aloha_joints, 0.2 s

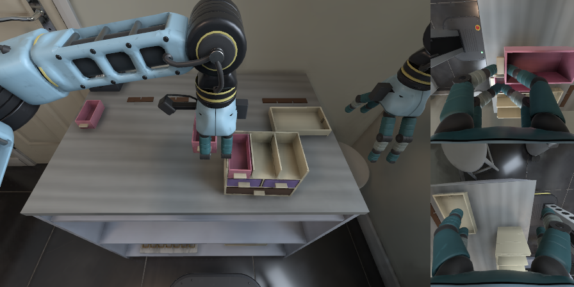R joints 87 75 -73 111 -86 103 39, 427 -345 178, 0 0 -100, -100 5 0, 112, tips 19 -71 129, 19 71 129, -19 71 129, -19 -71 129. L joints 97 19 -81 107 -81 98 87, 372 -5 191, 1 -1 -100, 100 -4 1, 9, tips 19 11 130, 19 -14 130, -19 -7 129, -19 3 129. Torso joints 624. Base. Head 0 53. Camera 128 -2 527, 60 0 -80, 0 -100 0
[1.696, 0.328, -1.414, 1.863, -1.406, 1.715, 1.513, 0.08, 0.019, 0.011, 0.130, 0.019, -0.014, 0.130, -0.019, -0.007, 0.129, -0.019, 0.003, 0.129, 1.518, 1.310, -1.271, 1.931, -1.501, 1.804, 0.673, 1.00, 0.019, -0.071, 0.129, 0.019, 0.071, 0.129, -0.019, 0.071, 0.129, -0.019, -0.071, 0.129, 0.624, 0.000, 0.000, 0.000, -0.001, 0.920]

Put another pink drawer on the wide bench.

[1.672, 0.523, -1.422, 1.926, -1.421, 1.726, 1.377, 0.00, 0.019, -0.001, 0.124, 0.019, 0.007, 0.121, -0.019, 0.011, 0.119, -0.019, -0.013, 0.119, 1.519, 1.309, -1.272, 1.930, -1.502, 1.805, 0.673, 1.00, 0.019, -0.071, 0.128, 0.019, 0.072, 0.128, -0.019, 0.071, 0.128, -0.019, -0.071, 0.129, 0.624, 0.000, 0.000, 0.000, -0.002, 0.920]
